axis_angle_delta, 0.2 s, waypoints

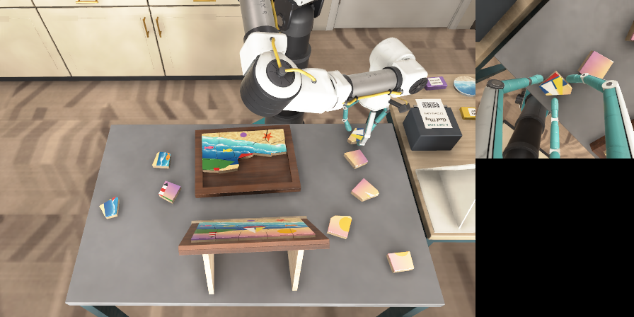R 369 -19 843, 0 0 -100, -19 -98 0, 52, tips 0 -32 200, 27 16 199, -28 16 200. Base. Camera 766 -687 1734, -48 29 -83, 53 85 -2

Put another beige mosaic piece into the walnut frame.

position: 0.0 0.0 -0.4; rotation: -0.01 -0.18 0.98 0.6; gripper: 5.2; thumb: 0.0 0.2 0.0; index: 0.0 0.0 0.0; middle: 0.0 0.0 0.0
base: 0.0 0.0 0.0
